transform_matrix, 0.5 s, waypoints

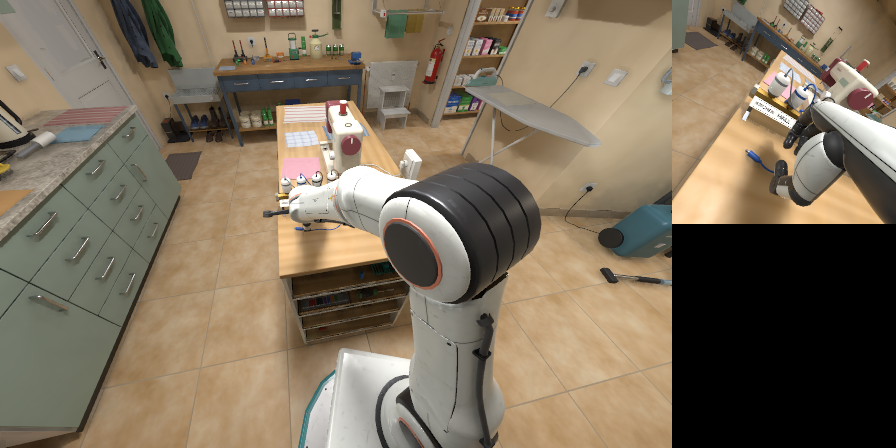R 588 367 67, 15 4 -99, 97 20 16, 12, tips 25 43 155, 25 91 157, 9 61 105, -14 57 94, -30 56 84. Camera 20 170 686, 67 10 -74, 16 -99 0
matrix: -0.201 0.968 0.153 0.588 0.980 0.197 0.041 0.367 0.010 0.158 -0.987 0.067; gripper: 0.012; thumb: 0.025 0.043 0.155; index: 0.025 0.091 0.157; middle: 0.009 0.061 0.105; ring: -0.014 0.057 0.094; little: -0.030 0.056 0.084

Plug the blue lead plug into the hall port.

matrix: -0.045 0.999 -0.010 0.592 0.964 0.046 0.262 0.401 0.262 0.002 -0.965 0.023; index: 0.025 0.091 0.156; middle: 0.008 0.062 0.105
